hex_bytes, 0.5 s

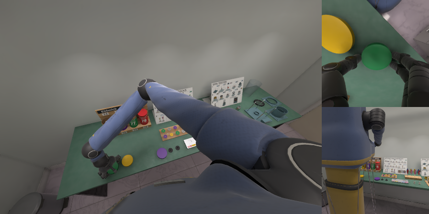R -366 907 199, -11 99 9, -60 0 -80, 79, tips 0 -49 176, 15 53 178, -15 52 178. Base. Camera 932, 0 75 66, 100 0 0

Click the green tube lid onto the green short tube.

8018027FC8008008007008007D68048008048018007FE801800800800
